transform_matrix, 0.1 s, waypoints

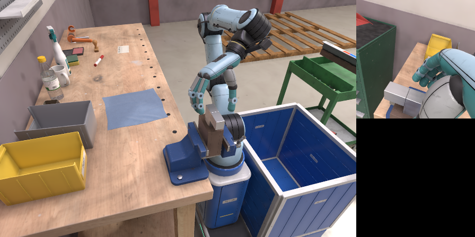R 401 176 232, 11 40 -91, 99 0 12, 78, tips 18 5 148, 25 101 149, 5 100 149, -15 101 145, -33 104 130. Camera 636 685 639, -18 -75 -63, -97 25 -2
matrix: -0.050 0.993 0.108 0.401 0.916 0.003 0.401 0.176 0.398 0.119 -0.910 0.232; gripper: 0.078; thumb: 0.018 0.005 0.148; index: 0.025 0.101 0.149; middle: 0.005 0.100 0.149; ring: -0.015 0.101 0.145; little: -0.033 0.104 0.130

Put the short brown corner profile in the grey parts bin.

matrix: -0.061 0.993 0.100 0.405 0.913 0.015 0.408 0.175 0.403 0.116 -0.908 0.203; gripper: 0.077; ring: -0.015 0.102 0.145
